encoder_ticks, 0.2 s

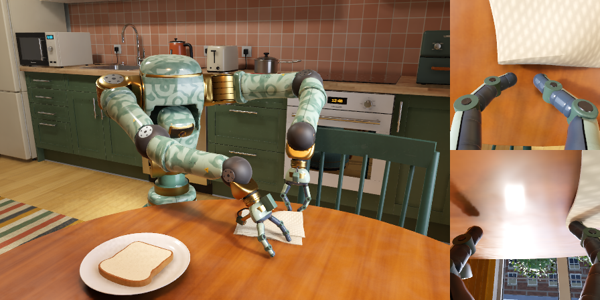R joints 77 -11 -62 35 46 -48 -87, 608 120 12, 53 37 -76, -62 78 -5, 65, tips 0 -38 96, 0 38 97. L joints 113 49 -123 92 97 -54 92, 491 215 26, 19 -14 -97, -60 -80 -1, 12, tips 0 12 97, 0 -11 97. Torso joints 240. Camera 1219 -195 417, -91 29 -29, 31 95 0
2921,1924,1347,2444,2575,1497,1058,65,0,-38,96,0,38,97,3330,2611,654,3097,3153,1436,3095,12,0,12,97,0,-11,97,240

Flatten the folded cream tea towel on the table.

2921,1922,1347,2438,2575,1499,1056,64,0,-38,96,0,38,97,3321,2594,660,3074,3162,1436,3088,12,0,11,96,0,-11,96,239
